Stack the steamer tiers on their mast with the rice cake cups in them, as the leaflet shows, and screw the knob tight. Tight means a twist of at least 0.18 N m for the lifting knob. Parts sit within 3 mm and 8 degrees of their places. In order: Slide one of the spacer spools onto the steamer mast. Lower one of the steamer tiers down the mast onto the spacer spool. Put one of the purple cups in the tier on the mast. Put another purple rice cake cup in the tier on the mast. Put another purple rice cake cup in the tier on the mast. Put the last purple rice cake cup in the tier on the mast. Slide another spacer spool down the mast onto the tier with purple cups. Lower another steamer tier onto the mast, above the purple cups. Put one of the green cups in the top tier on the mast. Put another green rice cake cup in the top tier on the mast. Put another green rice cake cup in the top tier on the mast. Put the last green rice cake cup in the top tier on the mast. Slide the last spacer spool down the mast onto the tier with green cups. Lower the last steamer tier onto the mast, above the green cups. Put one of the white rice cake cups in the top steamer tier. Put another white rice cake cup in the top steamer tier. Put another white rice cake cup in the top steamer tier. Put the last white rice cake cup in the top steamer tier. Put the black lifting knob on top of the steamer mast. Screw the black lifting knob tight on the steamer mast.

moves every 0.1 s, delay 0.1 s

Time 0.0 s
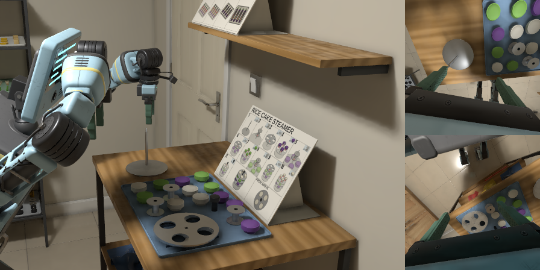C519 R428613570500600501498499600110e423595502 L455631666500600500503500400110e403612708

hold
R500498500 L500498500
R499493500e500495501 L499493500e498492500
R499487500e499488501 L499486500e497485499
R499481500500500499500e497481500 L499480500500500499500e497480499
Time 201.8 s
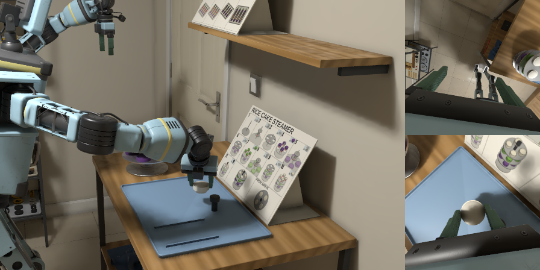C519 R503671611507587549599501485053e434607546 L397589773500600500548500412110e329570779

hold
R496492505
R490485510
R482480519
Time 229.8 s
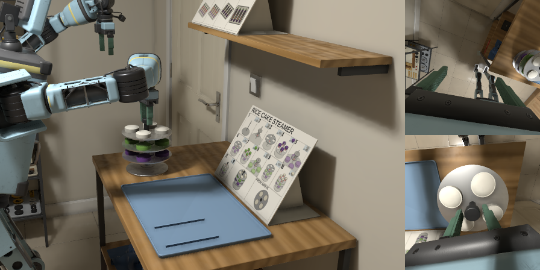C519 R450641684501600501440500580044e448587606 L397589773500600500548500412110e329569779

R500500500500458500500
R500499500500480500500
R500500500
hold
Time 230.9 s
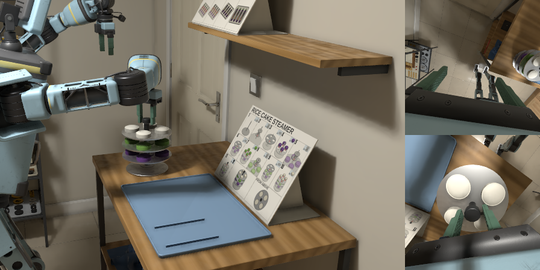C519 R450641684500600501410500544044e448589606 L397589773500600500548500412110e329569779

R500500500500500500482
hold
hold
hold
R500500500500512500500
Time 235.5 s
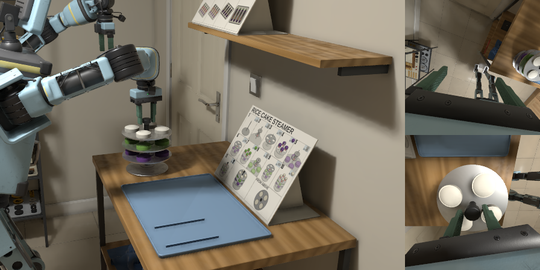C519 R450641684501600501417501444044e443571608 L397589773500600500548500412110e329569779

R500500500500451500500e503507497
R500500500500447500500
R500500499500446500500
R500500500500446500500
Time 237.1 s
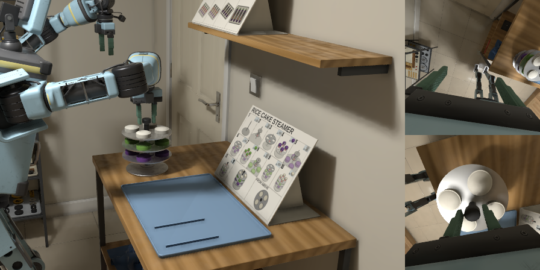C519 R450641684500600501588499548044e447584606 L397590773500600500548500412110e329569779

R500499500500446500500
R500500500500446500500
R500501500500446500500
R500500500500446500500e501504501
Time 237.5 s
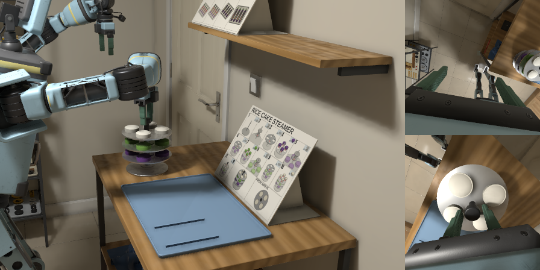C519 R450641684501600501526499597044e448586606 L397589773500600500548500412110e329569779

R500500500500447500500
R500500500499447500500
R500500500499446500500e500502501
R500500500500446500500
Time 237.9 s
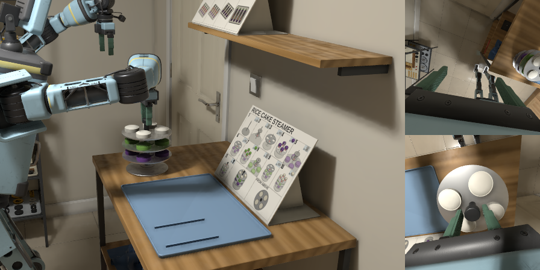C519 R450641684500600501449500586044e448588606 L397589773500600500548500412110e329570779

R500500500500458500500
R500500500500480500500
R500500500500495500500
R500500500
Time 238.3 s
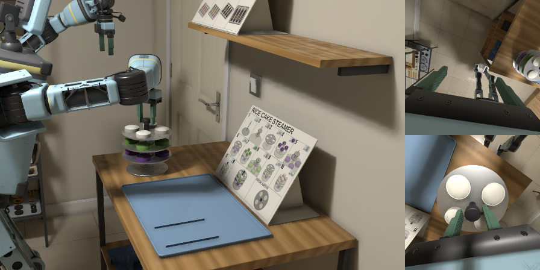C519 R450641684500600501410500544044e448589606 L397589773500600500548500412110e329570779

hold
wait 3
R500501500
hold
hold
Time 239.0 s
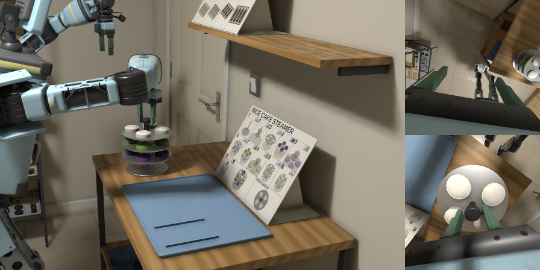C519 R450641684500600501410500543044e448589606 L397589773500600500548500412110e329570779

hold
R500500500500500500482
hold
hold
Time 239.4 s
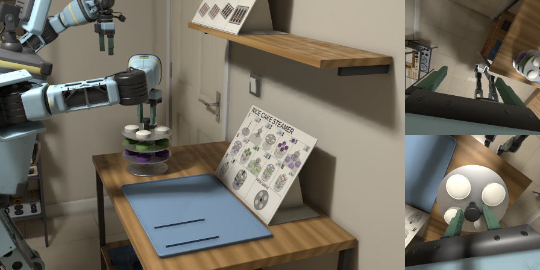C519 R450642684500600501410500543036e448589606 L397589773500600500548500412110e329570779

hold
R500500500500512500500
R500500500500533500493
R500499500500548500504e499494500
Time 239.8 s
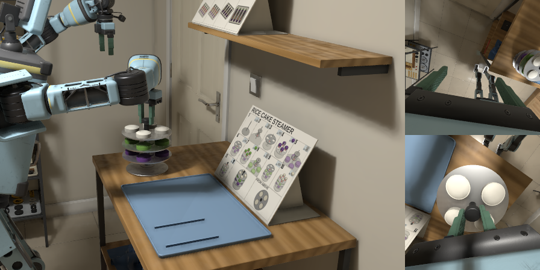C519 R450642684500600500417500555032e448589606 L397589773500600500548500412110e329570779

R500499500500553500500
R500499500500554500500
R500499500500554500500
R500499500500554500500
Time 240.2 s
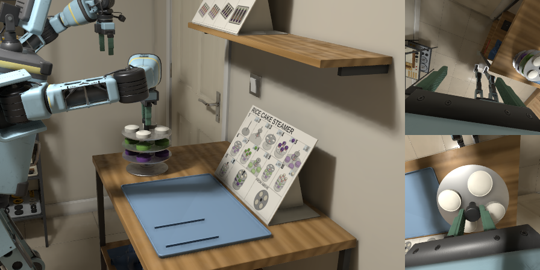C519 R450642684500600500471500596032e448587606 L397589773500600500548500412110e329570779

R500499500500554500500e499493500
R500499500500554500500
R500499500500554500500
R500499500500554499500
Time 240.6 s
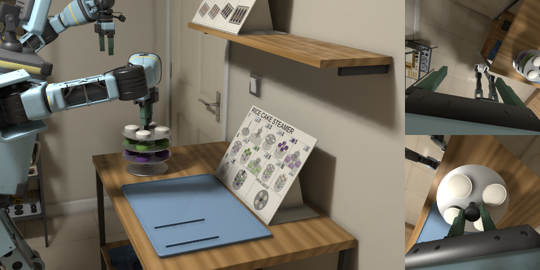C519 R450642684500600501557500582032e447585606 L397589773500600500548500412110e329570779

R500499500500554499500e498492501
R500499500500554500500
R500499500500554500500
R500499500500554500500
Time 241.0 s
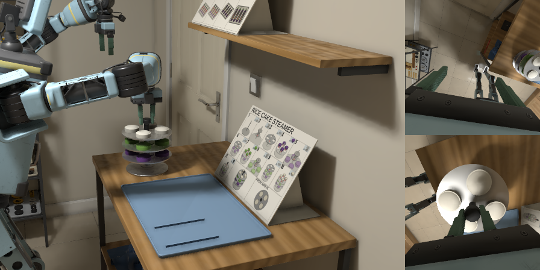C519 R450642684500600500597500525032e447583606 L397589773500600500548500412110e329569779

R500499500500554500500e498492501
R500499500500554499500
R500499500500554499500
R500499500500554500500
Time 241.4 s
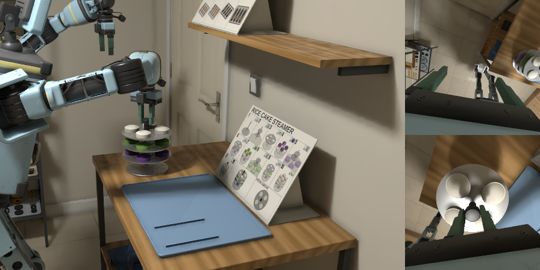C519 R450642684500600501580500439032e446580606 L397589773500600500548500412110e329570779

R500499500500554500500e497490502
R500499500500554500500
R500499500500554500500
R500499500500554500500
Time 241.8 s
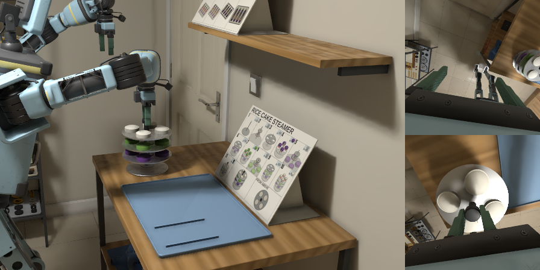C519 R450642684500600501521501402032e445577607 L397589773500600500548500412110e329570779

R500499500500554500500
R500499500500554500500
R500499500500554500500e495488503
R500499500500542500500
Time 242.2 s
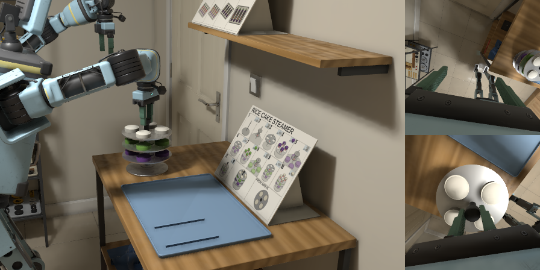C519 R450642684500600501444501417032e444574607 L397589773500600500548500412110e329570779

R500499500500520500500
R500499500500505500500
hold
hold
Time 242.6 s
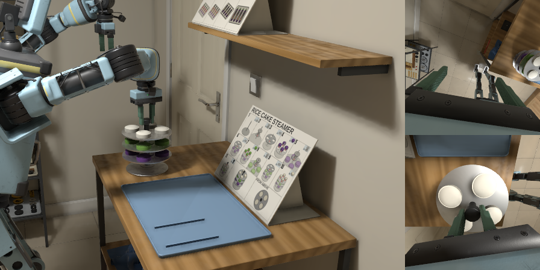C519 R450642684500600501417501444032e443571608 L397590773500600500548500412110e329569779

hold
hold
R500498500
hold
hold
R500498500500500500514
R500498500500500500512
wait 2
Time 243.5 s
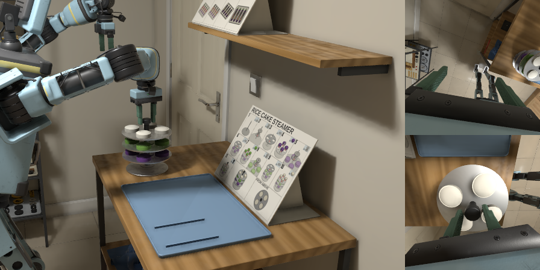C519 R450641684500600501417501444044e443571607 L397589773500600500548500412110e329569779

R500501500499488500500
R500500500499467500500
R500500500500452500500
R500500500500447500500
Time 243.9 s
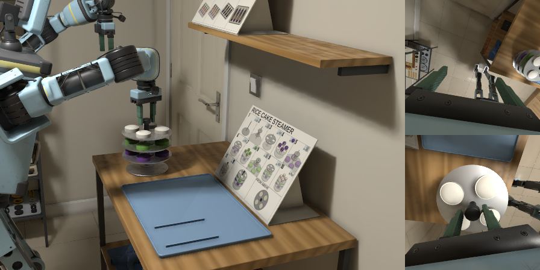C519 R450641684500600500432500427044e443572608 L397590773500600500548500412110e329569779

R500500500500446500500
R500500500500446500500
R500500500500446500500e502506499
R499500500500446500500
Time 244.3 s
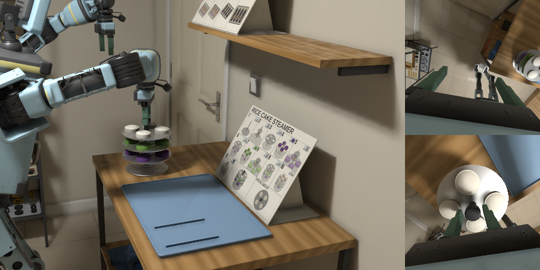C519 R450641684500600500505500400044e445577607 L397589773500600500548500412110e329569779

R500500500500446500500
R500501500500446500500
R500500500500446500500
R500500500500446500500e501503500
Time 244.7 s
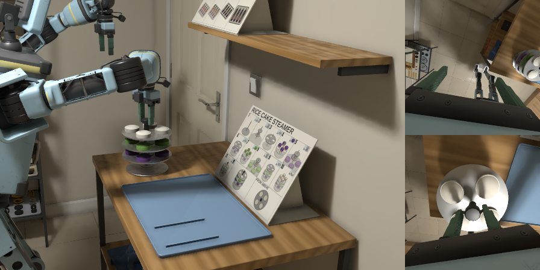C519 R450641684500600501576500435044e446580606 L397589773500600500548500412110e329569779

R500500500500446500500
R500500500500446500500
R500500500500446500500
R500500500500446500500
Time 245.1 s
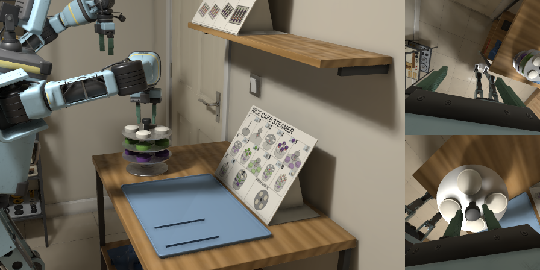C519 R450641684500600501600500510044e447582606 L397589773500600500548500412110e329569779

R500500500500446500500
R500500500500446500500e501503500
R500500500499447500500
R500500500499447500500
